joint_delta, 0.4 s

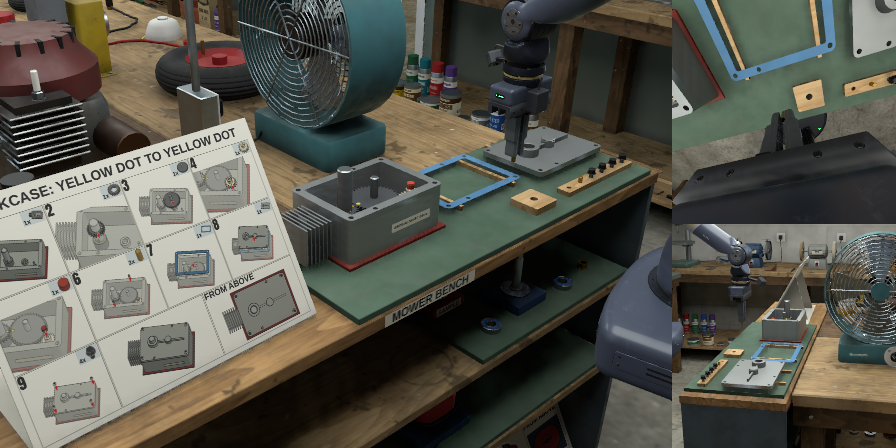R joints 20 24 99 0 57 -6, 426 -131 134, 0 -1 -100, -23 -97 1, 7. Torso joints 528. Base. Camera -48 1046 653, 52 -71 -48, -81 -59 0

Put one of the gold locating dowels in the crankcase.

R399500469503531599493 B500500500
